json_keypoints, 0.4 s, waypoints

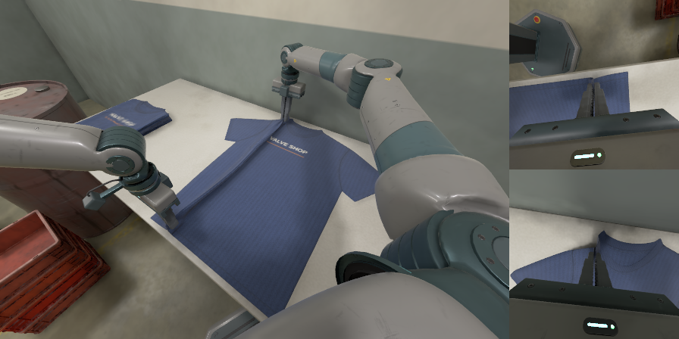R 746 -525 860, 1 -1 -100, -89 -45 0, 5. L 455 45 859, -2 -1 -100, 89 46 -3, 4. Base. Head -28 47. Camera 127 -39 1345, 60 -32 -73, -47 -88 0
{"right": {"points": [745.0, -523.4, 980.1, 756.8, -519.0, 860.1, 734.6, -530.3, 860.1]}, "left": {"points": [457.4, 46.8, 979.3, 465.5, 50.8, 859.1, 444.0, 39.6, 859.7]}, "base": [0.0, 0.0, 0.000], "head": [-0.488, 0.819]}

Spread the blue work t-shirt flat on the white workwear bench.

{"right": {"points": [710.6, -540.7, 1021.9, 721.7, -538.3, 901.9, 701.7, -548.5, 902.0]}, "left": {"points": [430.6, 33.4, 1020.8, 429.7, 33.6, 900.4, 411.2, 23.9, 902.3]}, "base": [0.0, 0.1, 0.000]}
